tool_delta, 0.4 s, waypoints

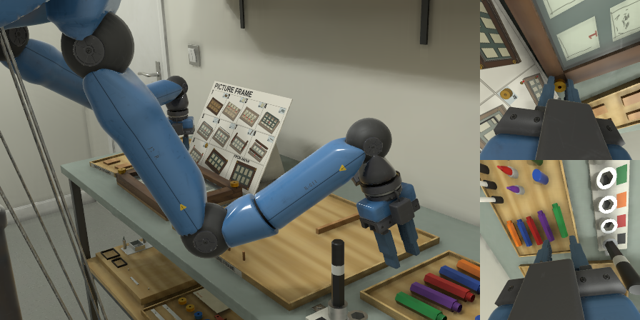R 263 495 919, 28 96 0, -85 25 -47, 38. L -222 565 1794, 0 100 0, -100 0 3, 23. Base. Camera 1470, -2 31 95, 100 5 0

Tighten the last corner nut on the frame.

R500500500 L500500499500500500515 B500500500
